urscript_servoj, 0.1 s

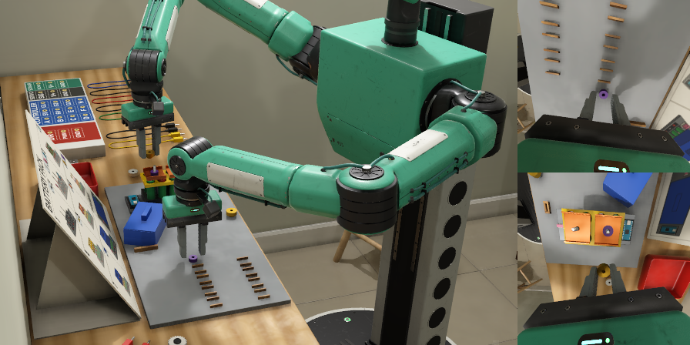R joints -47 128 40 115 108 -68 -38, 516 -315 961, 0 0 -100, 100 -6 0, 23. L joints 89 16 -95 89 -91 85 -35, 592 -4 886, 0 0 -100, 95 -31 0, 28. Torso joints 577. Camera 1294 1138 1767, -53 -71 -46, -81 59 3
servoj([-0.8118, 2.2291, 0.6972, 2.0100, 1.8878, -1.1915, -0.6668]) # right
rq_move(201) # right
servoj([1.5579, 0.2859, -1.6580, 1.5535, -1.5840, 1.4780, -0.6150]) # left
rq_move(190) # left
set_torso([0.577])

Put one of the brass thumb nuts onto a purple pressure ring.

servoj([-0.8048, 2.2864, 0.7340, 1.9848, 1.9431, -1.2093, -0.6510]) # right
rq_move(212) # right
servoj([1.5575, 0.2860, -1.6580, 1.5525, -1.5840, 1.4777, -0.6162]) # left
